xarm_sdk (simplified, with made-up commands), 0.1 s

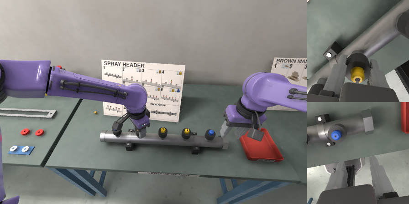R 416 -246 192, 0 0 -100, 0 -100 0, 40. L 454 91 104, 0 0 -100, -77 -63 0, 37. Base. Head 5 46. Camera 131 6 628, 69 6 -72, 8 -100 0
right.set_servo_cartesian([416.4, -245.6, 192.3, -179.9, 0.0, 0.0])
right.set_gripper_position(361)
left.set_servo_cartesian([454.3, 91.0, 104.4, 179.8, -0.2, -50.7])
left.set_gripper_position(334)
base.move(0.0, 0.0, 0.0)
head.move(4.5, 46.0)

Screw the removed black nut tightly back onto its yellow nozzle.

right.set_servo_cartesian([415.6, -245.7, 192.6, -179.9, 0.0, 0.0])
left.set_servo_cartesian([452.5, 90.7, 104.4, 180.1, 0.2, -56.7])
left.set_gripper_position(0)
